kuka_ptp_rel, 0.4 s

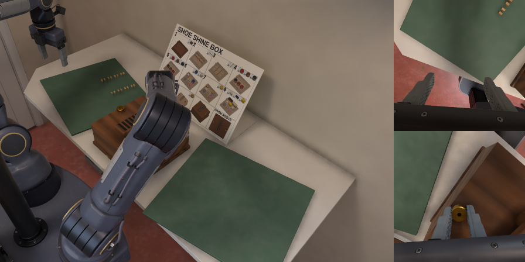R joints -8 28 24 102 -31 66 -171, 413 -71 1022, 0 1 -100, -62 79 0, 23. L joints -2 0 -22 94 -19 80 -2, 356 407 1119, 0 0 -100, 26 -96 0, 80. Torso joints 530. Base. Camera -108 -627 1825, 55 44 -71, 66 -75 5

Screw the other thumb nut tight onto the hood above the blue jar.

R: PTP_REL {A1 -3.57, A2 -0.36, A3 -4.86, A4 0.31, A5 1.94, A6 -1.32, A7 22.70}
R: GRIP(0.3)
